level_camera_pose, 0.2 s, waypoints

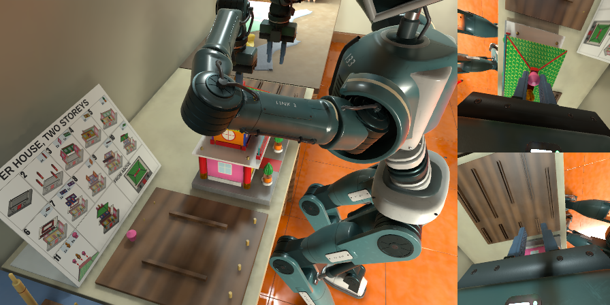R 155 548 1110, 0 100 0, 95 0 -31, 30. L 7 482 788, -1 100 -1, -95 0 31, 22. Base. Camera 749, 0 65 76, 100 0 0
R539637528500600500595500469030 L502620447499600499405500531022 B500500500

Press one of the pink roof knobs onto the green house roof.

L502621447499600499405500531000
